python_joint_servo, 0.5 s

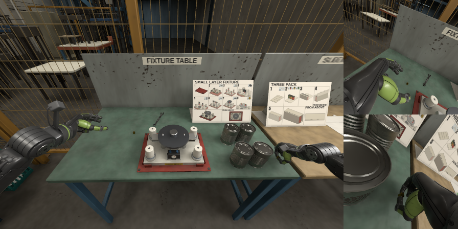R joints 23 73 -33 81 63 -43 21, 490 -551 15, 1 -1 -100, 97 -24 1, 2, tips 18 34 106, 18 58 108, 6 44 67, -10 40 59, -21 40 53. L joints 14 63 -4 125 42 -59 100, 517 303 233, 54 -61 -57, -74 -67 1, 63, tips 15 -8 124, 24 -86 126, 6 -86 125, -10 -40 66, -21 -39 59. Torso joints 439. Base. Camera 109 -1 584, 80 0 -60, 0 -100 0
right.servo_j([0.399, 1.278, -0.569, 1.415, 1.094, -0.755, 0.361])
right.gripper.move(0.002)
right.move_thumb(0.018, 0.034, 0.106)
right.move_index(0.018, 0.058, 0.108)
right.move_middle(0.006, 0.044, 0.067)
right.move_ring(-0.010, 0.040, 0.059)
right.move_little(-0.021, 0.040, 0.053)
left.servo_j([0.247, 1.100, -0.069, 2.176, 0.740, -1.025, 1.742])
left.gripper.move(0.063)
left.move_thumb(0.015, -0.008, 0.124)
left.move_index(0.024, -0.086, 0.126)
left.move_middle(0.006, -0.086, 0.125)
left.move_ring(-0.010, -0.040, 0.066)
left.move_little(-0.021, -0.039, 0.059)
torso.move(0.439)
base.move(0.000, 0.000, 0.000)

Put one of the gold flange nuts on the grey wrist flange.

right.servo_j([0.431, 1.330, -0.543, 1.470, 1.133, -0.828, 0.365])
right.gripper.move(0.000)
right.move_thumb(0.019, 0.037, 0.103)
right.move_index(0.019, 0.051, 0.105)
right.move_middle(0.007, 0.045, 0.063)
right.move_ring(-0.010, 0.041, 0.057)
right.move_little(-0.021, 0.041, 0.051)
left.servo_j([0.249, 1.099, -0.072, 2.176, 0.739, -1.026, 1.742])
left.gripper.move(0.064)
left.move_middle(0.006, -0.085, 0.125)
